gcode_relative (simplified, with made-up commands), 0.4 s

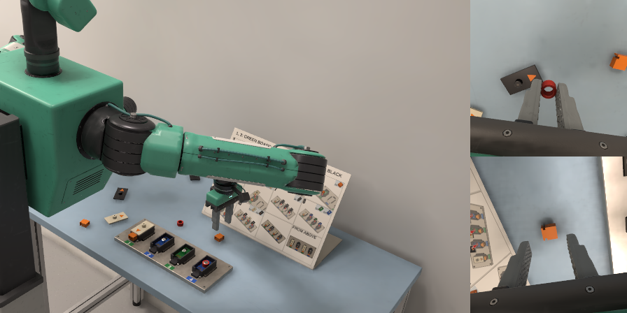R 476 -233 67, 0 0 -100, -100 10 0, 44. L 484 195 87, 0 1 -100, 100 -1 0, 19. Base. Camera -720 -1058 1126, 72 48 -49, 59 -80 8

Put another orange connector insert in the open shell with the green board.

T1 G91 G1 X1.9 Y0.2 Z-3.9
T2 G91 G1 X-50.9 Y-106.4 Z-0.3 A0.0 B0.0 C0.0 S18.4
